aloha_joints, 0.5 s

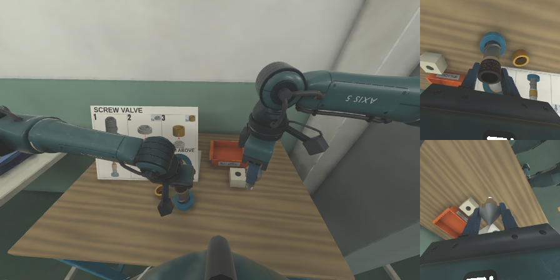R joints 105 34 -87 119 -73 94 -159, 348 -92 217, 0 -1 -100, -90 43 0, 40. L joints 98 40 -104 133 -112 79 -89, 378 112 107, 34 -3 -94, 9 100 0, 44. Torso joints 352. Base. Camera 116 4 493, 79 4 -61, 5 -100 0
[1.706, 0.703, -1.809, 2.320, -1.956, 1.382, -1.555, 0.40, 1.837, 0.600, -1.518, 2.081, -1.277, 1.645, -2.774, 0.36, 0.352, 0.000, 0.000, 0.000]

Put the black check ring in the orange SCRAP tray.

[1.769, 0.691, -1.741, 2.286, -1.837, 1.415, -1.605, 0.30, 1.839, 0.600, -1.516, 2.080, -1.275, 1.646, -2.775, 0.27, 0.353, 0.000, 0.000, 0.000]
